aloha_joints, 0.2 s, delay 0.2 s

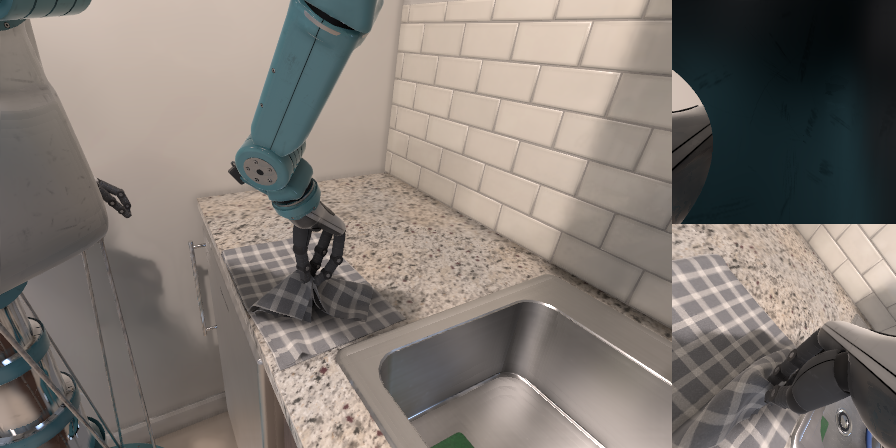R joints 9 106 -70 135 5 -45 123, 205 -454 991, -13 9 -99, 81 -57 -16, 0, tips 15 35 126, 22 50 125, 2 49 126. L joints -10 30 -48 133 -4 -57 19, 251 45 963, 14 -11 -98, -76 63 -18, 96, tips 15 12 123, 21 -106 124, 4 -106 125. Torso joints 476. Camera -243 -619 1324, 85 25 -46, 30 -95 5
[-0.171, 0.521, -0.835, 2.313, -0.062, -0.993, 0.328, 1.00, 0.015, 0.012, 0.123, 0.021, -0.106, 0.124, 0.004, -0.106, 0.125, 0.151, 1.849, -1.224, 2.355, 0.090, -0.790, 2.141, 0.00, 0.015, 0.035, 0.126, 0.022, 0.050, 0.125, 0.002, 0.049, 0.126, 0.476]

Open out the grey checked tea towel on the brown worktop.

[-0.172, 0.522, -0.835, 2.310, -0.062, -0.989, 0.329, 1.00, 0.015, 0.012, 0.123, 0.021, -0.106, 0.124, 0.004, -0.106, 0.125, 0.283, 1.899, -1.246, 2.360, 0.228, -0.753, 2.039, 0.00, 0.019, 0.070, 0.110, 0.018, 0.029, 0.115, 0.005, 0.037, 0.119, 0.477]
